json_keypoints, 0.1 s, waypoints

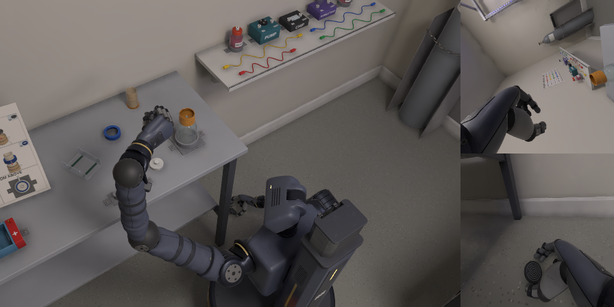R 511 -193 27, 7 64 -77, 100 -10 1, 53, tips 15 14 124, 23 81 125, 6 81 125, -10 40 66, -22 39 59. L 391 287 1145, 95 -29 -14, 26 94 -23, 9, tips 15 -29 125, 15 -64 125, 7 -43 74, -10 -40 66, -21 -39 60. Base. Camera -382 665 2063, 47 -41 -78, -58 -81 8
{"right": {"points": [501.9, -269.1, 119.5, 474.5, -189.3, 26.9, 546.6, -196.4, 27.8], "thumb": [14.9, 13.9, 124.2], "index": [23.4, 81.4, 125.4], "middle": [6.4, 81.4, 125.4], "ring": [-9.8, 40.1, 65.9], "little": [-21.5, 39.0, 59.2]}, "left": {"points": [277.3, 321.7, 1162.0, 394.6, 300.5, 1142.0, 387.1, 272.8, 1148.8], "thumb": [14.9, -29.2, 124.8], "index": [15.5, -64.1, 125.0], "middle": [6.6, -43.2, 73.7], "ring": [-9.7, -39.9, 66.4], "little": [-21.1, -38.8, 59.8]}, "base": [0.0, 0.0, 0.000]}

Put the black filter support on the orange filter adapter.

{"right": {"points": [501.6, -264.7, 114.3, 473.7, -185.0, 21.5, 547.0, -192.3, 22.4], "thumb": [15.0, 12.6, 124.2], "ring": [-9.8, 40.2, 65.5], "little": [-21.5, 39.0, 59.1]}, "left": {"points": [277.7, 321.3, 1163.2, 395.0, 300.7, 1142.3, 387.5, 272.6, 1149.1], "thumb": [14.9, -29.3, 124.7], "index": [15.2, -65.1, 126.0], "middle": [6.6, -43.1, 73.7], "ring": [-9.8, -39.9, 66.3], "little": [-20.8, -38.8, 59.9]}, "base": [0.1, 0.0, 0.000]}
